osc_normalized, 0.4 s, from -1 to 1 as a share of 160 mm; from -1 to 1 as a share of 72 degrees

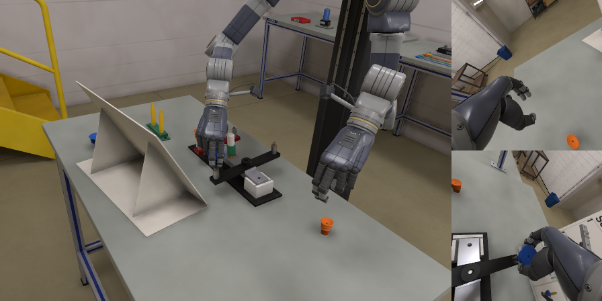R 488 78 117, -1 -1 -100, 63 77 -1, 31, tips 14 22 124, 24 67 125, 5 69 125, -10 43 56, -22 42 51. L 421 401 192, 0 0 -100, -97 -25 0, 37, tips 15 -21 124, 24 -73 125, 6 -73 125, -10 -40 66, -21 -39 60. Base. Camera 962 792 635, -50 -71 -50, -83 55 5

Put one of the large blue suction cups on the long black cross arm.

[-0.001, -0.001, 0.021, 0.000, -0.001, -0.007, 0.37, -0.020, -0.187, 0.055, 0.012, 0.086, 0.028, 0.001, 0.097, 0.036, 0.000, 0.000, 0.000, 0.000, 0.000, 0.000, 0.000, 0.000, 0.000, 0.000, 0.000, 0.000, 0.23, 0.000, 0.000, 0.000, 0.000, 0.000, 0.000, 0.000, 0.000, 0.000, 0.000, 0.000, 0.000, 0.000, 0.000, 0.000, 0.000, 0.000, 0.000]
